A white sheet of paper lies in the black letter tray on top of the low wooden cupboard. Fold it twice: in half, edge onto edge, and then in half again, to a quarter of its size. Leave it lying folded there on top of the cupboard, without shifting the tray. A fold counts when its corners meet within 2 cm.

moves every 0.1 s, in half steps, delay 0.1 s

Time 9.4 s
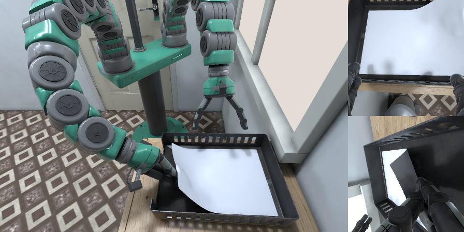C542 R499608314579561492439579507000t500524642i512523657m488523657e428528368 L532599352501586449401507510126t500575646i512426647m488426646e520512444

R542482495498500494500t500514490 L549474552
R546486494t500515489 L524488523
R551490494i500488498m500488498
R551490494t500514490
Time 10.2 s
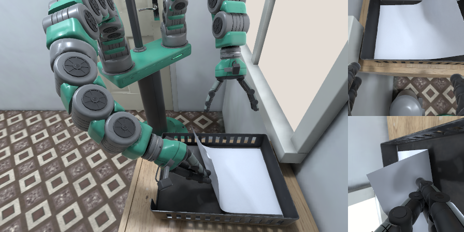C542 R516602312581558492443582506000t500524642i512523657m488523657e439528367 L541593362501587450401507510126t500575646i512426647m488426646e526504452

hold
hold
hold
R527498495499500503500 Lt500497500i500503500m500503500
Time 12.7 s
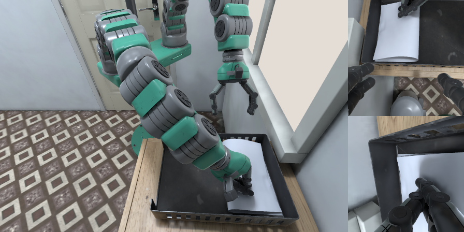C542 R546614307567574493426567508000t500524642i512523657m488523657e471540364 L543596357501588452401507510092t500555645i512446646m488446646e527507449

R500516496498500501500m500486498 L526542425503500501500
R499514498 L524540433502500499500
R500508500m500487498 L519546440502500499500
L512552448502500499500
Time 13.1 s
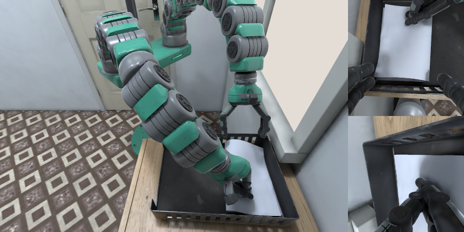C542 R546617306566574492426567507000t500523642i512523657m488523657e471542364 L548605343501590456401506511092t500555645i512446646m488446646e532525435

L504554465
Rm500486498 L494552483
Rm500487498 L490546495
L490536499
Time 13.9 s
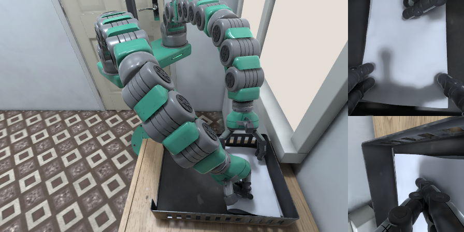C542 R546617306566574493426567508000t500523642i512523657m488523657e471543364 L547622336501590456401506511092t500555645i512446646m488446646e533543427

L500510500
L502502499
L501480497497500499500
L501458490493500500500t500499500
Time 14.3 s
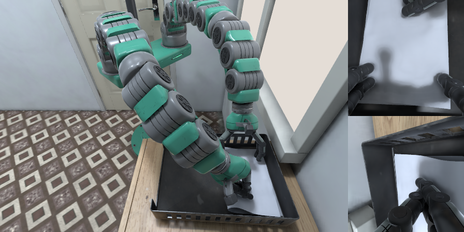C542 R546617306566574493426567508000t500523642i512523657m488523657e471543364 L547623337500590456401505511093t500556645i512446646m488446646e533544427

L502456473488502500500
L500474460486502500500
L497490450485500498500
L496502448484500501500
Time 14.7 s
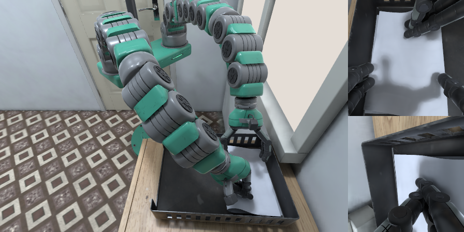C542 R546617306566574492426567508000t500523642i512523657m488523657e471543364 L547616330500586449401506511092t500555645i512446646m488446646e534543427

L496518460488502500500
L497532476493500500500
L494532487
L497530495
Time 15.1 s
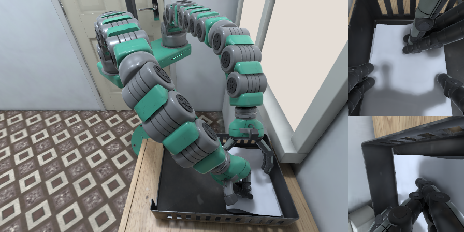C542 R546617306566574492426567508000t500523642i512523657m488523657e471543364 L546619323500582443401507511092t500555645i512446646m488446646e533552424

L497526499
R500494500 L498520501
R496474498500506500500 L498512501
R490456495501514502500
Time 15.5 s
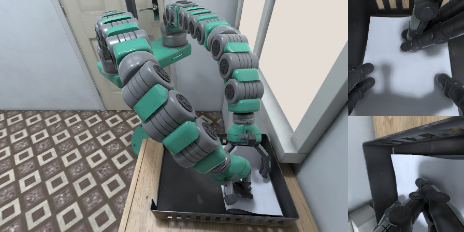C542 R546616306566574492426567508000t500523642i512523657m488523657e471542364 L546623322500582442401507510092t500555645i512446646m488446646e533555423

R478458488502524506500 L501508502
R467468481503528512500 Lt500501500
R462488477505530516500 Lt500501501
R462504477505528516500
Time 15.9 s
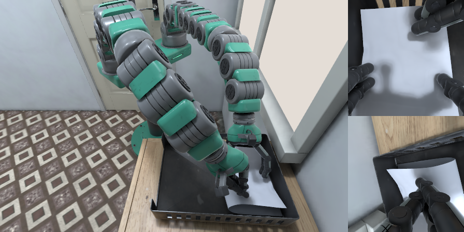C542 R540608303560578483425562522000t500523642i512523657m488523657e470533367 L546623322499582442401507511092t500555645i512446646m488446646e533555423

R474522486503516512500 L498508501
R487536494504506510500
R494540502503500508500
R496536500502500506500
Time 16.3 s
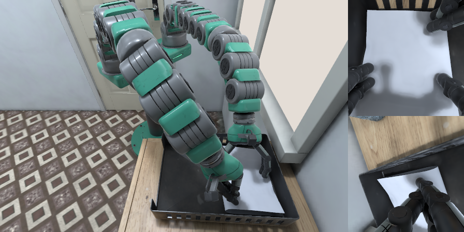C542 R535614301551583480423555531000t500523642i512523657m488523657e471533368 L546623322499582442401506511092t500555646i512446646m488446646e533555424

R497528499500500504500 Lt500501500
R497522499
R499510498
R500500500i500486498m500486498
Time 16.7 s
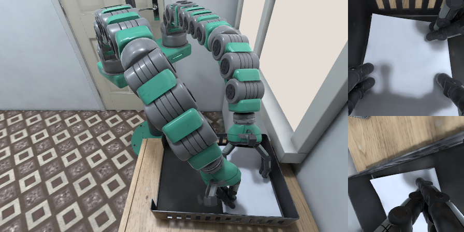C542 R535619301549585480421553531000t500523642i512522657m488522657e472537367 L546623322499582442401506511092t500555646i512446646m488446646e533555424

R498482501i500485498m500484497
R496464500i500483497m500483497
R484460501501500502500i500486498m500485498 Lt500501499
R471470502502500503500i500489499m500487498
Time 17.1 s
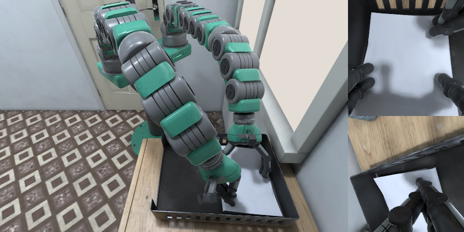C542 R534614301549585480421553531000t500523642i512522658m488522657e472534367 L546623322499582442401506511092t500555646i512446646m488446646e533555423

R457484503503500508500m500488498
R456498505505500511500i500490499m500490499
R467516504505500511500i500490499m500489499
R482528502505500511500t500513490
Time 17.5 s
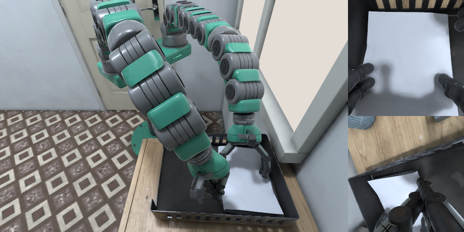C542 R525612301544588481419548533000t500523642i512525658m488524658e468529368 L546624322499582442401506510092t500555645i512446646m488446646e533555423

R494534499505500508500t500513489i500490499m500492499 Lt500502501
R501532497504500507500i500491499m500491499
R503520498t500515487i500491499
Rt500516486i500491499m500490499
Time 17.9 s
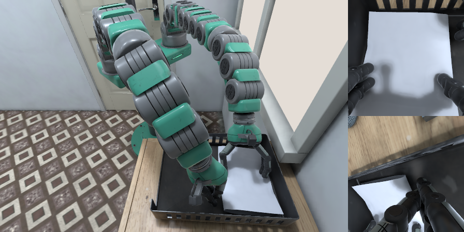C542 R524618302539591484416542534000t500522643i512524658m488524658e470534366 L546623322499582442401506510092t500555646i512446646m488446646e533555424

Rt500516486i500490499 Lt500501500
Rt500516485i500491499m500491499
Rt500517484m500492499
R503502498
R510502496t500518482i500492499
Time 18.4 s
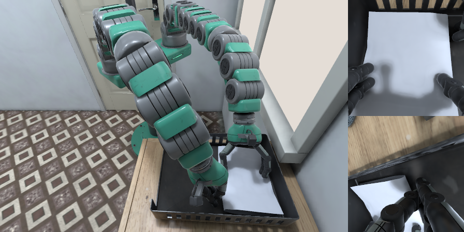C542 R524619302539591484416542534000t500521642i512523658m488523658e470534366 L546623322499582442401506511092t500555646i512446646m488446646e533555423

R514502496t500514486m500493499
R512502497499498498500t500516484i500493499
R504502500494492487500t500518485i500493499m500493499
R498500501491486475500t500517487i500493499
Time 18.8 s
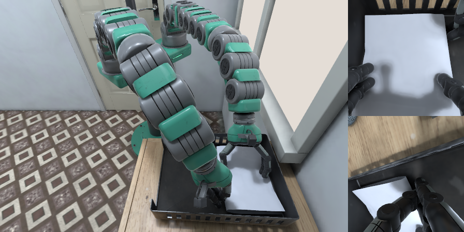C542 R527619301539591484416542534000t500519642i512522658m488522658e472536365 L546623322499582442401506510092t500555646i512446646m488446646e533555423

R494498502491482470500t500519486m500493499
R497498502491480470500i500493499 L499508503
R494502502492482469500t500520486i500492499
R496500500494482468500t500519486m500492499e448526478
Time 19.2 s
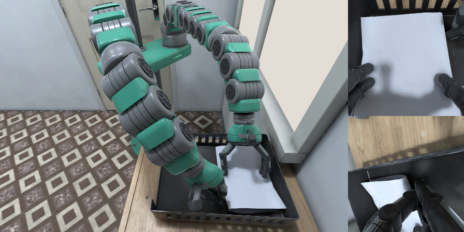C542 R526619301558580485422560521000t500520643i512521658m488521658e463536364 L546623322499582442401506511092t500555646i512446646m488446646e533555424

R496502500494482468500t500521485e451534474
R493504500495482470500t500519486 L498508501
R496504500497482469500t500519486i500491499
R494502499498482471500t500519487i500490499
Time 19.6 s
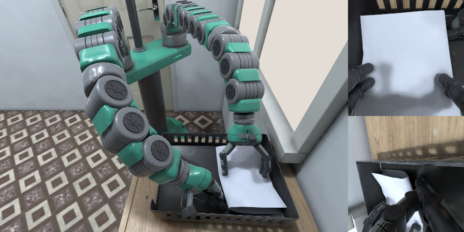C542 R526618302575565489436576508000t500521643i512522658m488522658e453542360 L546623322499582442401506510093t500556646i512446646m488446646e533555424

R500498500499488479500t500518488 L499508503
R506494501499494491500m500490499
R507490500501496497500t500516489
R504490500t500514490 L498508501
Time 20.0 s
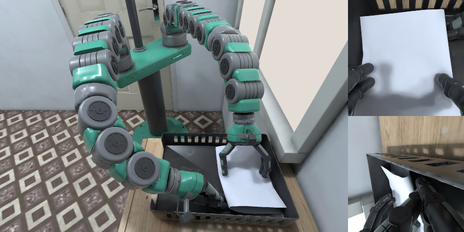C542 R526618302584553496447585502000t500523643i512523658m488523658e448550357 L546623322499582442401506510093t500556646i512446646m488446646e533555424

R503494501i500490499
Rm500490499
Rt500515490
L501508502
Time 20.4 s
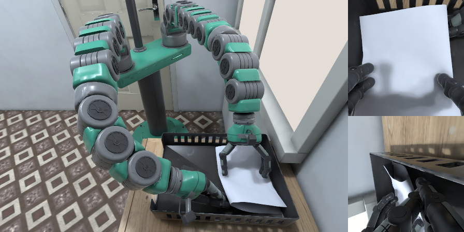C542 R527616302585553497447585502000t500522643i512523658m488523658e449550357 L546623322499582442401506510093t500556646i512446646m488446646e533555424

Lt500500499
R498498501 L497508502
R493492504 L489508502t500499500
R488484508500502500500 L483508504
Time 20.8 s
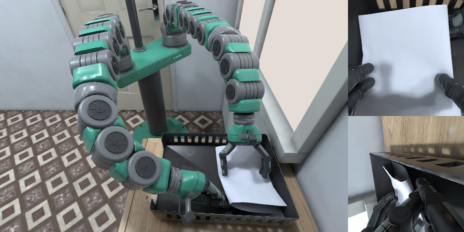C542 R527616302585553497447585502000t500523643i512524658m488523658e449550357 L545624322499582442401506510093t500555645i512446646m488446646e533555423

R488480510500504500500 L479508504
R490478514 L479508504t500503500
R494476520499502503500 L479508504
R498476523500502504500 L479508501t500506500
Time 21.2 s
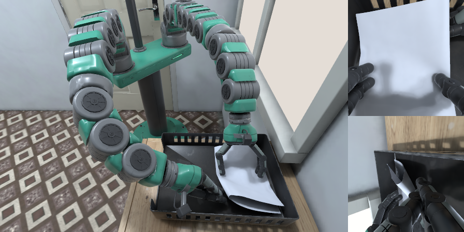C542 R525613304585553495447585503000t500523643i512524658m488523658e446544359 L542624323499582443401506510088t500551645i512446646m488446646e531553424

R506480517502502506500 L479508501t500506500
R511486514502502506500 L481508503t500506500
R515488512502502506500 L481508503t500506500
R515490512499502506500 L483508504
